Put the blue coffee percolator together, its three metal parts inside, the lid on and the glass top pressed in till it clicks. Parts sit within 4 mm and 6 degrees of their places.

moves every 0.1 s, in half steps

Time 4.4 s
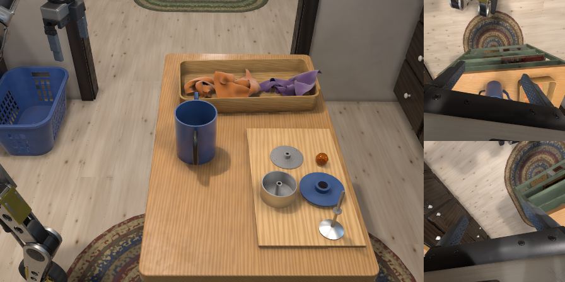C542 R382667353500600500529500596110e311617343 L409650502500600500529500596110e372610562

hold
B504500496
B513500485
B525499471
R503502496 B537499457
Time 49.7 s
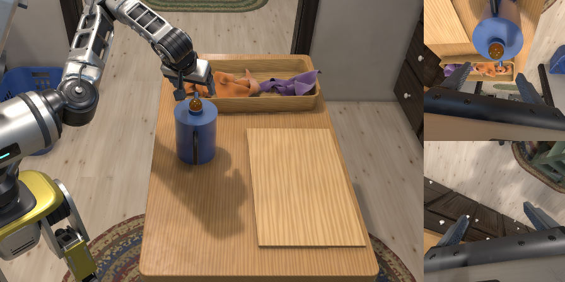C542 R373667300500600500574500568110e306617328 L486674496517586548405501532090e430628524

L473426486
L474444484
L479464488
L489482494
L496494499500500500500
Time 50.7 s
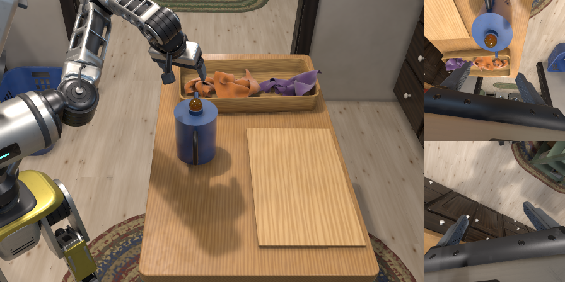C542 R373667300500600500574500568110e306617328 L481662494517586548405501532090e427625523

hold
hold
hold
hold
hold
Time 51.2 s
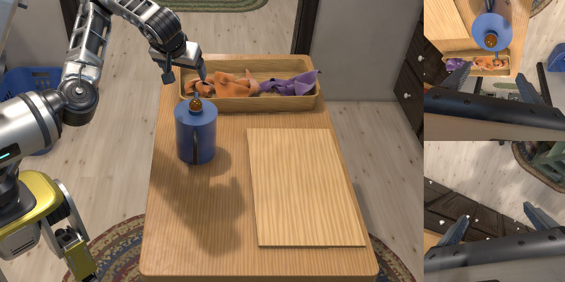C542 R373667300500600500574500568110e306617328 L481662494517586548405501532090e427625523

done
